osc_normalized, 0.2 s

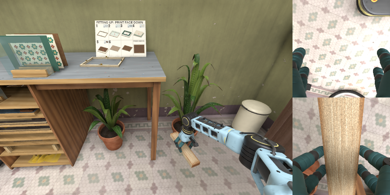R 505 -441 468, 0 0 -100, 5 100 0, 47, tips 18 -31 130, 19 32 131, -19 32 131, -19 -31 131. L 339 312 671, 0 0 -100, -100 0 0, 112, tips 19 66 131, 19 -66 131, -19 -66 131, -19 66 131. Base. Head -23 32. Camera 136 -35 1132, 78 -33 -53, -39 -92 0

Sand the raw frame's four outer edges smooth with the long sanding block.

[-0.002, -0.001, 0.089, 0.000, 0.000, 0.000, 0.41, 0.000, 0.000, 0.000, 0.000, 0.000, 0.000, 0.000, 0.000, 0.000, 0.000, 0.000, 0.000, 0.000, 0.001, 0.089, 0.000, 0.000, 0.000, -1.00, 0.000, 0.000, 0.000, 0.000, 0.000, 0.000, 0.000, 0.000, 0.000, 0.000, 0.000, 0.000, 0.000, 0.000, 0.000, 0.000, 0.000]
